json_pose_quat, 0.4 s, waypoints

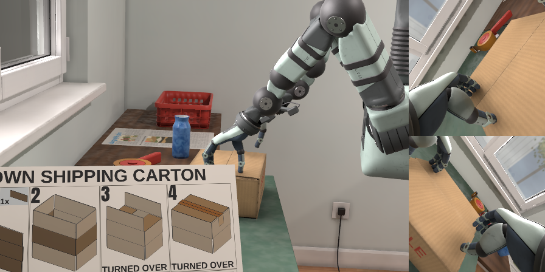R 437 -19 901, 17 2 -99, 97 16 17, 40, tips 14 11 105, 17 64 105, 3 63 105, -11 64 102. L 461 182 877, 1 0 -100, -100 2 -1, 59, tips 12 1 104, 17 -69 105, 3 -72 105, -11 -71 102. Base. Camera 207 1609 1274, 21 -95 -22, -97 -22 4
{"right": {"position": [0.437, -0.019, 0.901], "rotation": [0.056, 0.644, 0.760, 0.064], "gripper": 0.040, "thumb": [0.014, 0.011, 0.105], "index": [0.017, 0.064, 0.105], "middle": [0.003, 0.063, 0.105], "ring": [-0.011, 0.064, 0.102]}, "left": {"position": [0.461, 0.182, 0.877], "rotation": [0.001, -0.698, 0.716, -0.003], "gripper": 0.059, "thumb": [0.012, 0.001, 0.104], "index": [0.017, -0.069, 0.105], "middle": [0.003, -0.072, 0.105], "ring": [-0.011, -0.071, 0.102]}, "base": [0.000, 0.000, 0.000]}

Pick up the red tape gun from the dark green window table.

{"right": {"position": [0.488, -0.032, 0.921], "rotation": [0.013, 0.666, 0.739, 0.100], "gripper": 0.049, "thumb": [0.012, 0.009, 0.105], "index": [0.017, 0.070, 0.105], "middle": [0.003, 0.071, 0.105], "ring": [-0.011, 0.071, 0.102]}, "left": {"position": [0.462, 0.182, 0.873], "rotation": [0.000, -0.698, 0.716, -0.001], "gripper": 0.048, "thumb": [0.013, -0.012, 0.105], "index": [0.017, -0.066, 0.105], "middle": [0.003, -0.069, 0.105], "ring": [-0.011, -0.070, 0.102]}}
